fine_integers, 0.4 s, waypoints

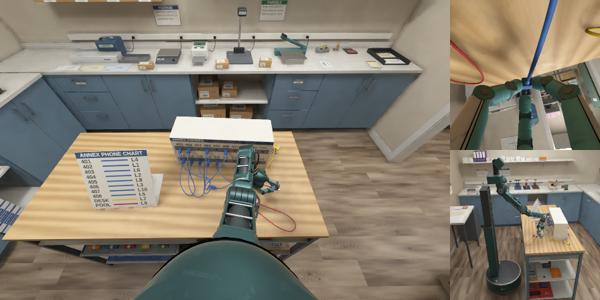R 511 -229 73, -6 -75 -66, 65 -53 55, 17, tips 0 -12 153, 16 9 155, -17 10 153. Base. Head 0 50. Camera 107 0 833, 64 0 -77, 0 -100 0
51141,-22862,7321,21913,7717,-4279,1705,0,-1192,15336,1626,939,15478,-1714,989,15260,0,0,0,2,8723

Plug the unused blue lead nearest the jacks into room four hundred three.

50839,-23661,10469,19808,8682,-3200,245,0,-589,15061,638,335,15022,-1718,1003,15256,12,0,-4,81,8717
